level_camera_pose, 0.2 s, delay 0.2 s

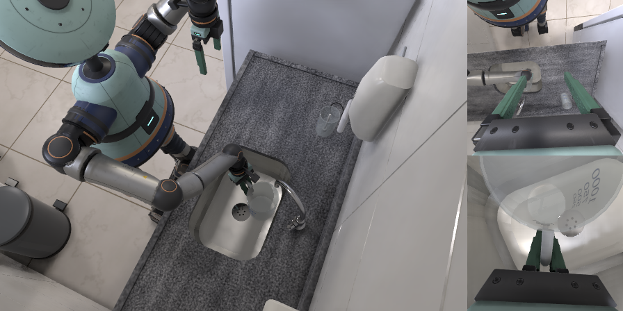R 3 1236 417, 22 94 -25, -75 0 -66, 12. L -95 741 634, 0 100 0, 40 0 92, 80. Camera 1282, -4 91 42, 100 4 0
R501809354522594475425500434012 L476685408500600500540500592080

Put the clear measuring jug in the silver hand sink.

R501809354523594474425500434034 L477686409499600500536500593080
